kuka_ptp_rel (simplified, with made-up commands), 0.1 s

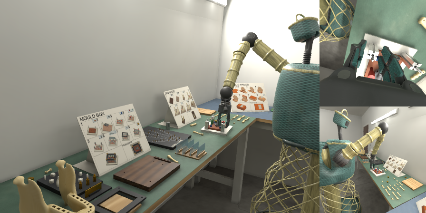R joints 129 1 45 123 -67 -38 -7, 505 102 936, 0 0 -100, 98 19 0, 44. Torso joints 683. Base. Camera -273 1917 1487, 58 -78 -22, -79 -61 4

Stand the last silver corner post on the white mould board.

PTP_REL {A1 0.61, A2 0.62, A3 0.64, A4 0.07, A5 1.02, A6 -0.84, A7 -0.82}
